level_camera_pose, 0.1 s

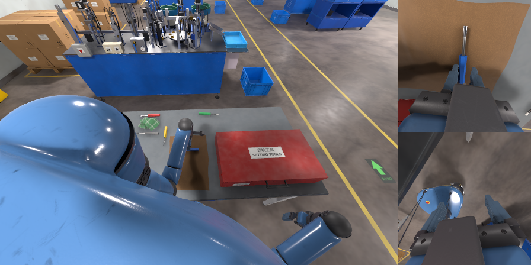R 464 773 5, 0 100 0, 85 0 -53, 94. L -69 760 423, 0 100 0, 6 -1 100, 31. Base. Head 32 55. Camera 1610, 0 82 57, 100 0 0
R616693251500600500585500447094 L483690356500600500506499600031 B500500500 E500500

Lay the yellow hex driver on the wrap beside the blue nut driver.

L481689357500600500518500598031
